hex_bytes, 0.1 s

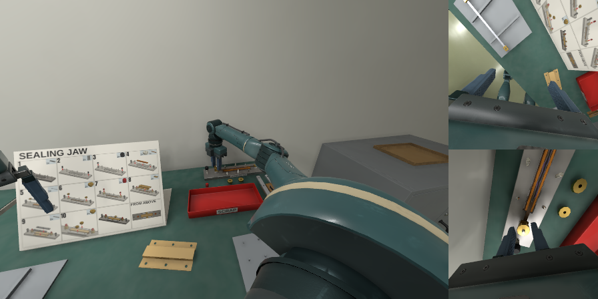R -40 431 637, 1 100 0, 68 -1 -74, 32. L -378 228 156, 0 100 0, 63 0 78, 110. Base. Head -51 28. Camera 1315, 0 47 88, 100 0 0

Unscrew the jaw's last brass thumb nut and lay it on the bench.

800800800801800814D57800800800800800800000800800800800800
